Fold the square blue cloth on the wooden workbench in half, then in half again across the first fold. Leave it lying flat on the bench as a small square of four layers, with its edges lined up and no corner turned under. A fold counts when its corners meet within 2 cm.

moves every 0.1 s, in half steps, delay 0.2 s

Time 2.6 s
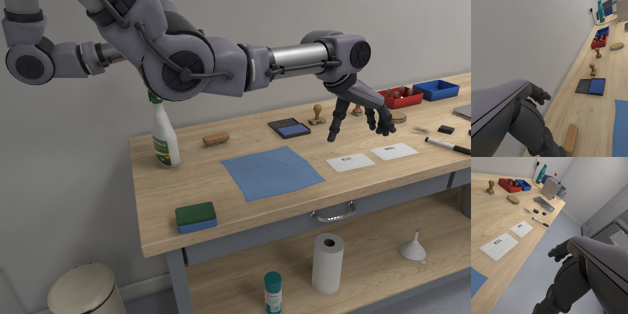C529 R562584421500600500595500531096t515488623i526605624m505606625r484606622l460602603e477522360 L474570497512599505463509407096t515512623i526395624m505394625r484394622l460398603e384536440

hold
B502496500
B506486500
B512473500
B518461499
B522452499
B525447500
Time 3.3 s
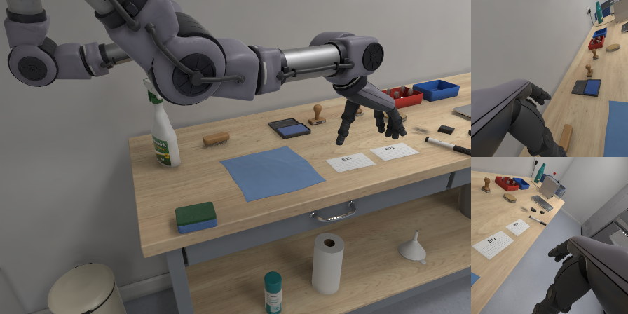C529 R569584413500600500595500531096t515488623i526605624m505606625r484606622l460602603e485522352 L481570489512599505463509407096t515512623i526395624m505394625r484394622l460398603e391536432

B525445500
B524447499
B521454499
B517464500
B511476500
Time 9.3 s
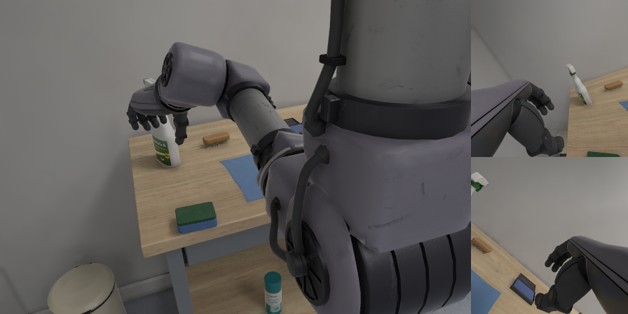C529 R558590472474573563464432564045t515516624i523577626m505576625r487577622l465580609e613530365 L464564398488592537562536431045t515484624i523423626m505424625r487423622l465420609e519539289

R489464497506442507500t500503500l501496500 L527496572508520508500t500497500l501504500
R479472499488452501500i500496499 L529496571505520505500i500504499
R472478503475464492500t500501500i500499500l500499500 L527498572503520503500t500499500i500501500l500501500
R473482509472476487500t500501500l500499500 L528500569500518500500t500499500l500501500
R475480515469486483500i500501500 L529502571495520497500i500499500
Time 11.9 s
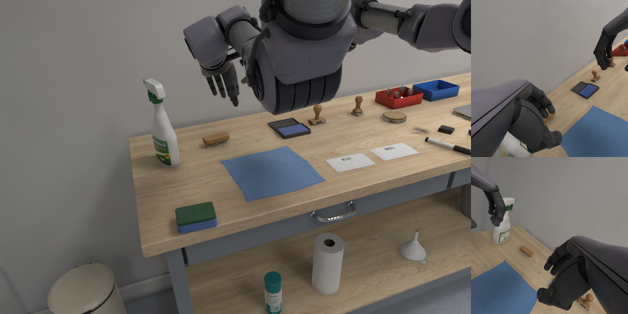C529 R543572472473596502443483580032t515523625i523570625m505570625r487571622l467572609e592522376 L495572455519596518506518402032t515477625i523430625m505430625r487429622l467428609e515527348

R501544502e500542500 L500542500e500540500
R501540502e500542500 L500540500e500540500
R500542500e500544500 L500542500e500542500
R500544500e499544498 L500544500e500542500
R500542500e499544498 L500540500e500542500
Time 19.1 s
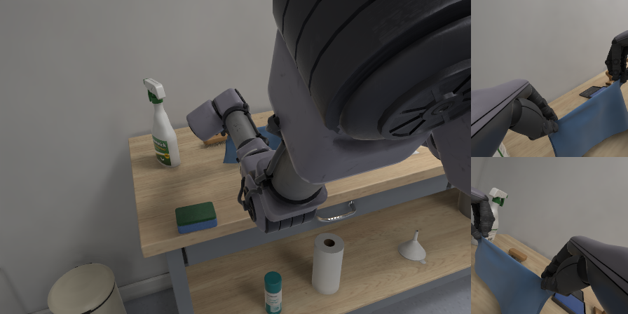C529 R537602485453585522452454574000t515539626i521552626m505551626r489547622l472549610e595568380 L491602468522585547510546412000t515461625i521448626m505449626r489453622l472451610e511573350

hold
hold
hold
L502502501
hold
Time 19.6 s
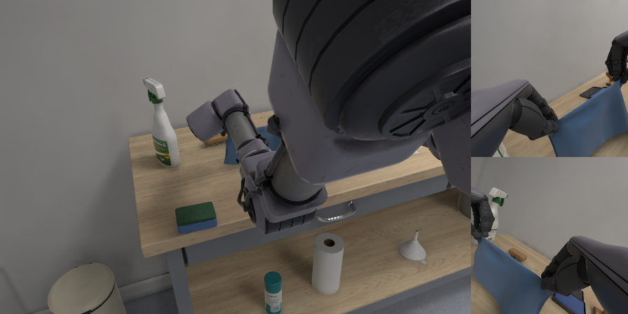C529 R537602485453585522452454574000t515539626i521552626m505551626r489547622l472549610e595568380 L490601469522585548510547412000t515461625i521448626m505449626r489453622l472451610e511573349

hold
hold
hold
hold
hold
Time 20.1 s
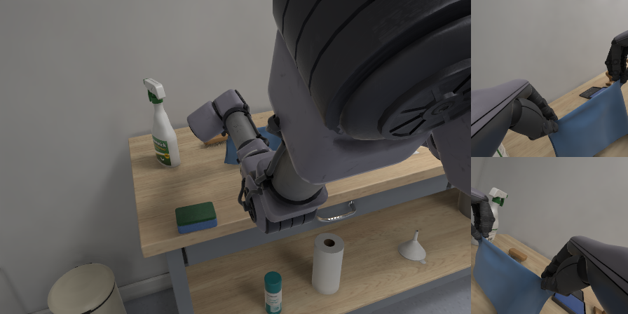C529 R537602485453585522452454574000t515539626i521552626m505551626r489547622l472549610e595568380 L491602469522585548510547412000t515461625i521448626m505449626r489453622l472451610e511573350

hold
hold
hold
hold
hold
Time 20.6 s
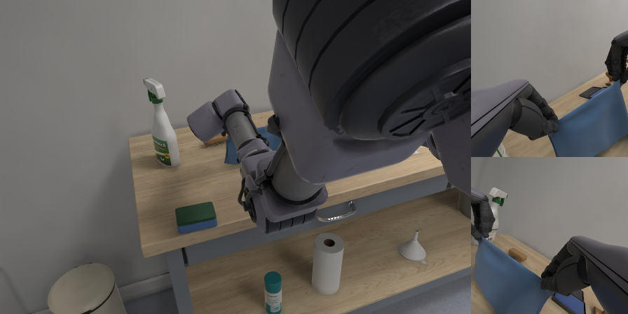C529 R537602485453585522452454574000t515539626i521552626m505551626r489547622l472549610e595568380 L491602469523585548510547412000t515461625i521448626m505449626r489453622l472451610e511573350

hold
hold
hold
hold
hold
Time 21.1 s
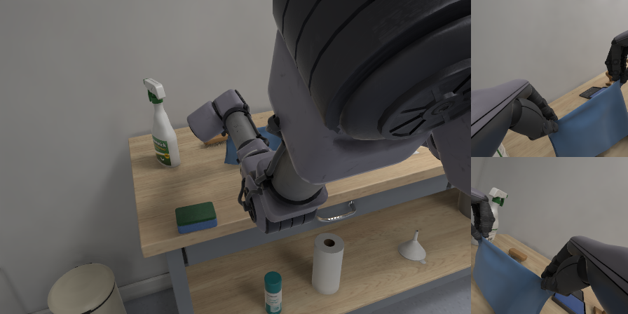C529 R537602485453585522452454574000t515539626i521552626m505551626r489547622l472549610e595568380 L491602469523585548510547412000t515461625i521448626m505449626r489453622l472451610e511573350

hold
hold
R509512473504498507500 L508512473508504498500
R521526445508494514500 L516524444515508496500
R529538422510494514500 L526536419515506496500
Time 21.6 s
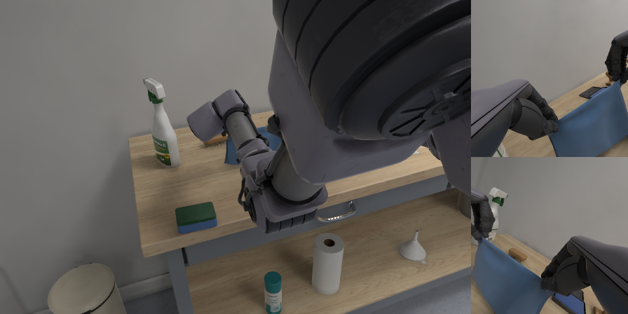C529 R537602485453585522452454574000t515539626i521552626m505551626r489547622l472549610e595568380 L491602469523585548510547412000t515461625i521448626m505449626r489453622l472451610e511573350

R531532420512496513500 L528532418516504498500
R529526420511498510500 L529526420514502498500
R528528418508500506500 L528528418510500499500
R527536421505500505500 L527538423506500500500
R527548427 L527548427
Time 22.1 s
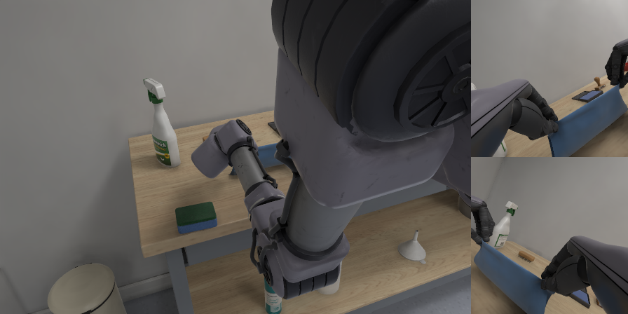C529 R544609465443577528455442568000t514539626i521552626m505551626r489547622l472549610e603585355 L498609449526577558508559419000t515461625i521448626m505449626r489453622l472451610e517588324

R524556440 L523556438
R518562452 L518560450
R515560461 L513560462
R510548475 L508548475
R504524491 L503526489
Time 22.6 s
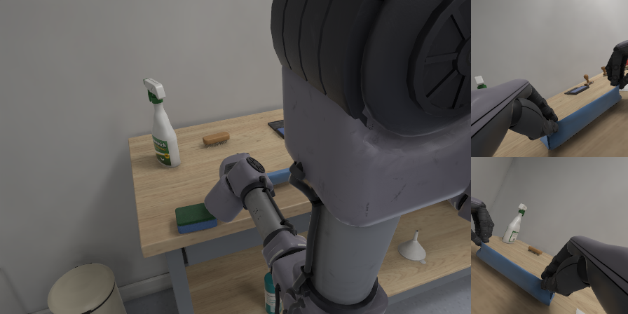C529 R550621449442575530456440567000t514539626i521552626m505551626r489547622l472549610e608590342 L503621433526576560508560421000t515461625i521448626m505449626r489453622l472451610e521591310

R501510498
hold
hold
hold
hold
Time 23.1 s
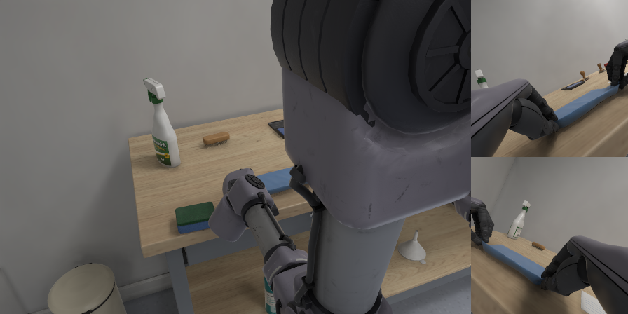C529 R551628446442575530456440567000t514539626i521552626m505551626r489547622l472549610e611590340 L504628429526576560508560421000t515461625i521448626m505449626r489453622l472451610e521592307

L501498502
hold
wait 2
R502502493 L502502493
R505504486 L505504486
R506504482 L506506482
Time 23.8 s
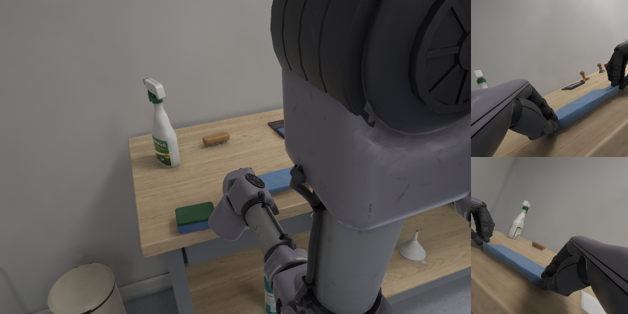C529 R551628445442575530456440567000t514539626i521552626m505551626r489547622l472549610e611591339 L505627429526576560508560421000t515461625i521448626m505449626r489453622l472451610e521592307

R505504486 L504504484
R502502493
hold
hold
L500500500
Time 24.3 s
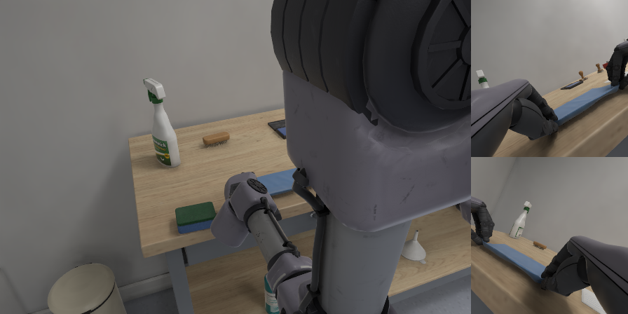C529 R552629442442576530456440567000t514539626i521552626m505551626r489547622l472549610e611591337 L506628426526576560508560420000t515461625i521448626m505449626r489453622l472451610e522592304

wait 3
L500502500
hold
L499500498
hold
hold
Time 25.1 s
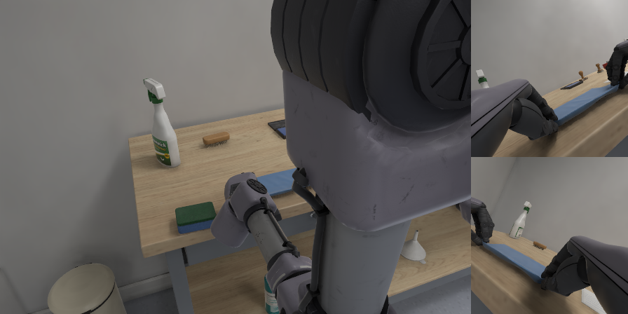C529 R552629443442576530456440567000t514539626i521552626m505551626r489547622l472549610e611591337 L506629426526576560508560421000t515461625i521448626m505449626r489453622l472451610e522592304

hold
Rt502514495i499493497m500498498r500502500l500502500 L500498500t501488495i499507497m500502498r500498500l500498500
R500498500t501502498i501506501m500506500r499507500l498510501 Lt501499498i500495501m500494500r499493500l499494500
R501496498t501489499i501513501m500513500r499516500l497516501 L502496499t500511499i501487500m500487500r498483501l496483501
R503494495t501485499i502518500m500518501r498517500l496519500 L503494495t500516500i502483500m500482500r498482500l496481501
R510492483t500485500i502515498m500513500 L503492481r499488500l497487500
R520486472r499509500 L501488465i501492499r499492499l499496499
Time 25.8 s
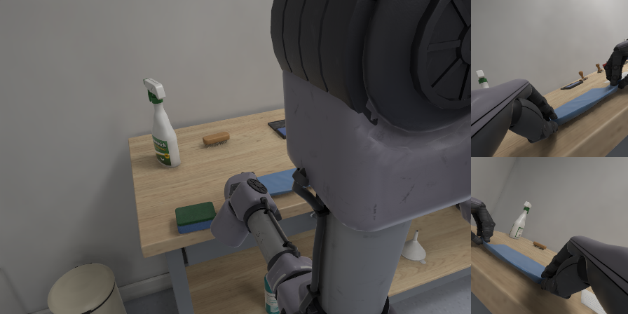C529 R552628442442576530456440567004t515538624i521556627m505557625r489555622l470558610e611591336 L506628426526576560508560421004t515462624i521443627m505443625r489445622l470444610e522592304

R534470464500498500500l499503499 L496470452500502500500l499496499
R539448469500496500500i500501500 L489448451500504500500
R538428480500494500500 L486428460500508500500
R530418490502490499500 L482418472501510502500
R524418498501488498500t500501500 L483416484501512502500
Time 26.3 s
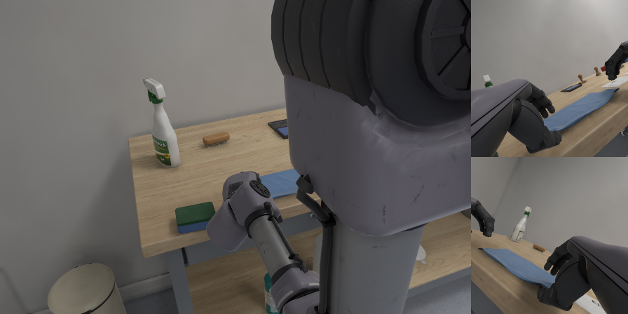C529 R559621436441576529455440566033t515523624i523570625m505570625r487570622l467571609e616592328 L505621416527576560507560420032t515477624i523429625m505429625r487430621l467429609e523592295

R517426502499490498500 L487426491500510500500
R509456504500494500500 L491458496500506500500
L496486499
hold
L502500499
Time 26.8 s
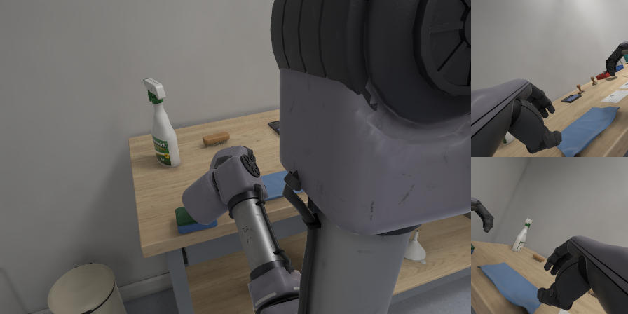C529 R565603435440576525449440562032t515523624i523571625m505570626r487570622l467572609e621592330 L501603412531576557500560420032t515477624i523429625m505429625r487430621l467428609e515592291

hold
L500500500 B500498502
B500493506
R500500500 B500488511
B500483516
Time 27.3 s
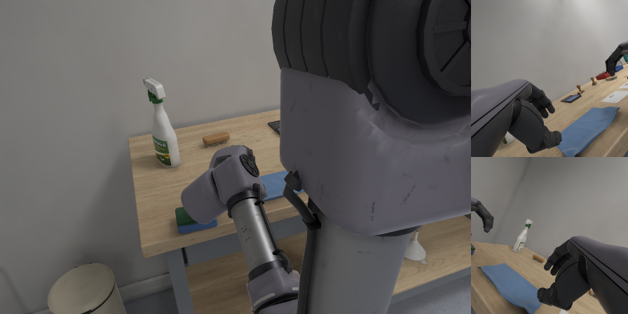C529 R564603435440576524449440561032t515523624i523571625m505570626r487570622l467572609e623592331 L501603411530576557500560420032t515477624i523429625m505429625r487430621l467428609e516592291

B499478520
B499473524
B500468529
B500464533
B500460537
